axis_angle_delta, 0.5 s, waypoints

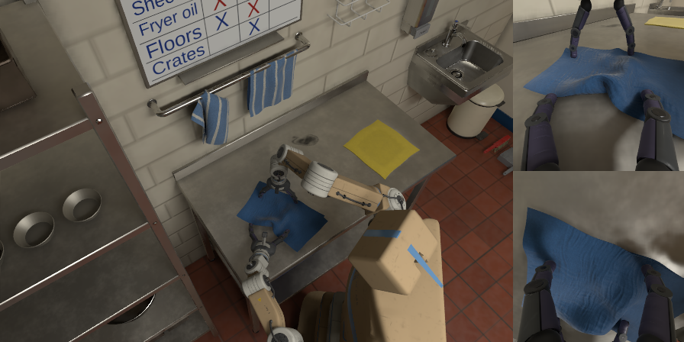R 423 -369 896, 0 0 -100, -100 0 0, 126, tips 0 -74 146, 0 75 146. L 435 -227 891, -1 -91 -42, -100 0 1, 126, tips 0 74 147, 0 -74 147. Camera 298 440 2299, 14 -55 -83, -98 -20 -3

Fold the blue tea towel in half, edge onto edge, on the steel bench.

right position: -0.1 0.0 -0.3; rotation: -0.01 1.00 -0.06 0.5; gripper: 11.6; thumb: 0.0 0.3 0.1; index: 0.0 -0.8 0.3
left position: 0.3 0.1 -0.3; rotation: 0.24 -0.91 0.35 0.9; thumb: 0.0 -0.3 0.0; index: 0.0 0.0 0.0
